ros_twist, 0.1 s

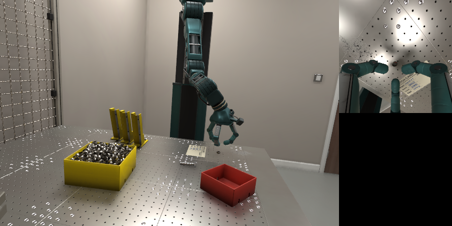R 452 201 38, 0 0 -100, 26 -97 0, 30, tips 0 -25 137, 20 11 136, -20 11 136. Camera 1336 167 328, -96 -20 -19, -21 98 6

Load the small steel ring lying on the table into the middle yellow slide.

twist: {linear: {x: 0.000, y: 0.000, z: 0.000}, angular: {x: 0.00, y: 0.00, z: 0.00}}
gripper: {position: 0.027}
thumb: {thumb_x: 0.000, thumb_y: -0.029, thumb_z: -0.010}
index: {index_x: -0.025, index_y: -0.013, index_z: -0.008}
middle: {middle_x: 0.024, middle_y: -0.013, middle_z: -0.008}
